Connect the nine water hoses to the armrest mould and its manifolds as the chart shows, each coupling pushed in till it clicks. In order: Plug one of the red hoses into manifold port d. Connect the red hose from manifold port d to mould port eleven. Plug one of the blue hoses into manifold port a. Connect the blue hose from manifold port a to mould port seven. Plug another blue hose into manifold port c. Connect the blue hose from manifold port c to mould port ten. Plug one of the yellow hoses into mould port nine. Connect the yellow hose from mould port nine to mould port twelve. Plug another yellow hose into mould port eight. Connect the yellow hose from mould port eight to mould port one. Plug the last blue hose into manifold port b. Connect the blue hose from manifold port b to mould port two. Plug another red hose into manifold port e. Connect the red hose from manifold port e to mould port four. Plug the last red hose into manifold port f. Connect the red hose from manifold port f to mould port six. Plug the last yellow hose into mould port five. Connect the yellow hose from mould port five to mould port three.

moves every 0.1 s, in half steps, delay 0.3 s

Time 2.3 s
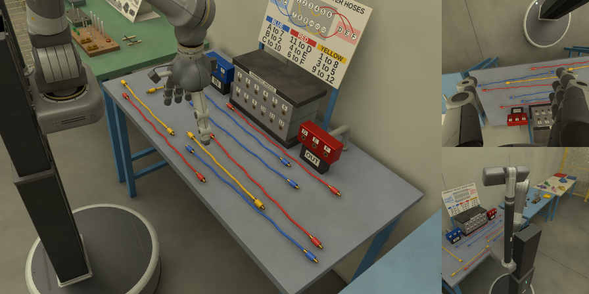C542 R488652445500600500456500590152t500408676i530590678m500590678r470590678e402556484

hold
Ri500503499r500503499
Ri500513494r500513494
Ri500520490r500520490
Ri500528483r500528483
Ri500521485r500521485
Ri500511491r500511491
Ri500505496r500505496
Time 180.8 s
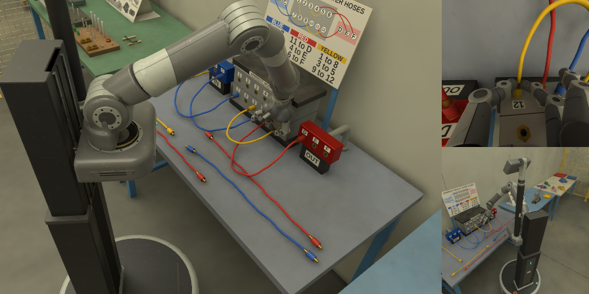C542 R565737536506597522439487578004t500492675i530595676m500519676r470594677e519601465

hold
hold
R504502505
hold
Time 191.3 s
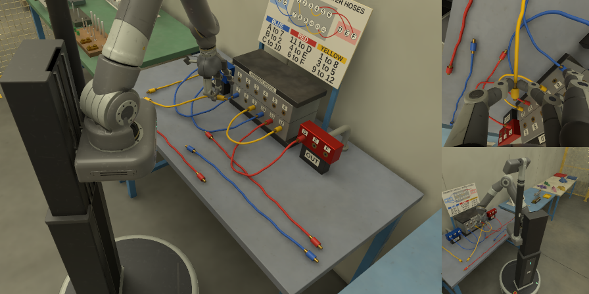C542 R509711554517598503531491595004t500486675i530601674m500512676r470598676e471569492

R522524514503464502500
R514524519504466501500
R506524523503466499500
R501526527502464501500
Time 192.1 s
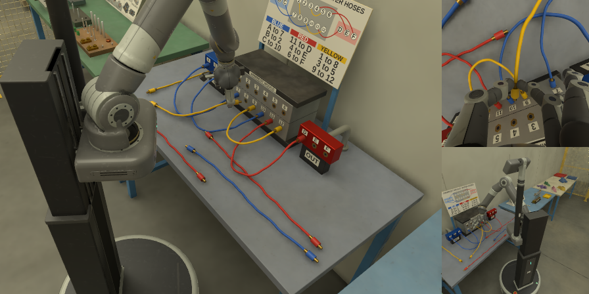C542 R519722561510598514477488597004t500486675i530601674m500512676r470598676e488579492

R502532537501466503500
R508534539501468503500
R521536537502478501500
R529532533502488501500
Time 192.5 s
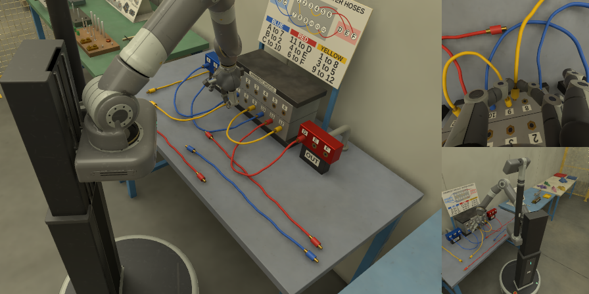C542 R518728568504598517453487587004t500486675i530601674m500512676r470598676e497588494

R525522524
R517512514
R507504504
hold
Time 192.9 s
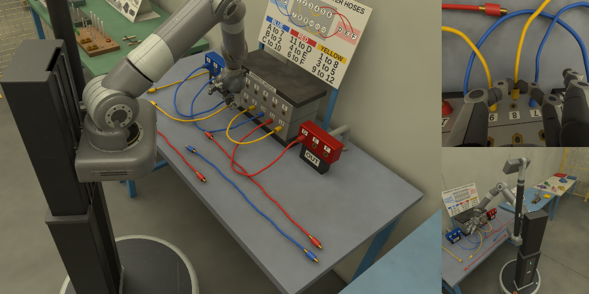C542 R523735576500599517440486579004t500486675i530601674m500512676r470598676e504598497

hold
hold
R503498502
R508498505500502500500
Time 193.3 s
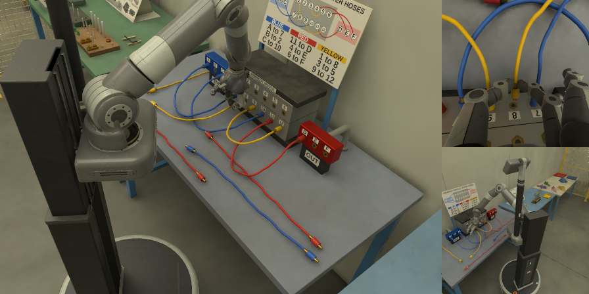C542 R524737577501598518441486579004t500486675i530601674m500512676r470598676e505599497

R510500507
R508500505500502500500
R508498505
R511498505501502498500
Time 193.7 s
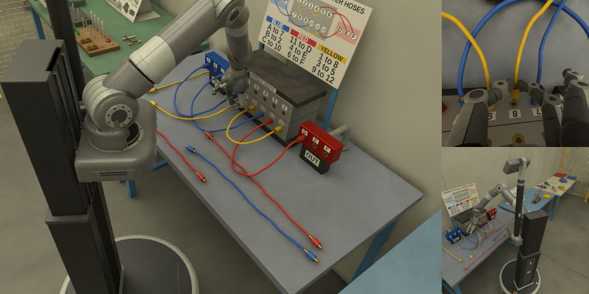C542 R526737578501598518441486580004t500486675i530601674m500512676r470598676e505600498

R511498505
R508498505500502500500
R508500505500500500500
R507500507502498497500
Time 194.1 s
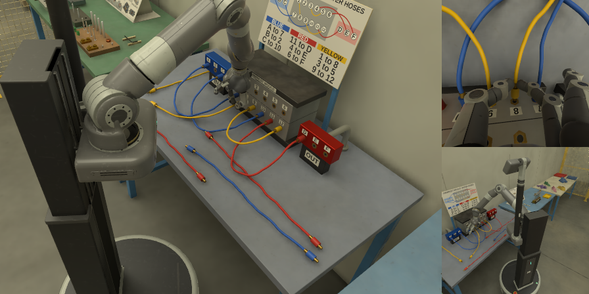C542 R528736579501598518442486581004t500486675i530601674m500512676r470598676e505601498

R507498507504496493500
R507498507505496492500
R512498508507496493500
R515498510506496494500
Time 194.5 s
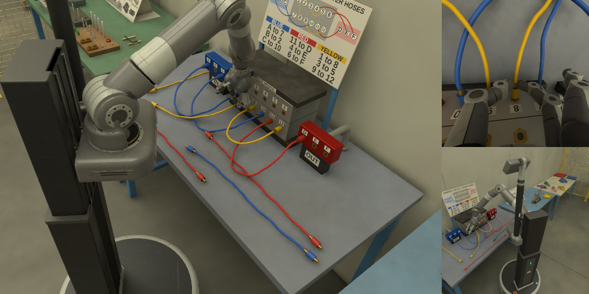C542 R529736580503598519441486580004t500486675i530601674m500512676r470598676e505601499

R513496509503496495500
R516496513
R518496516
R521496516
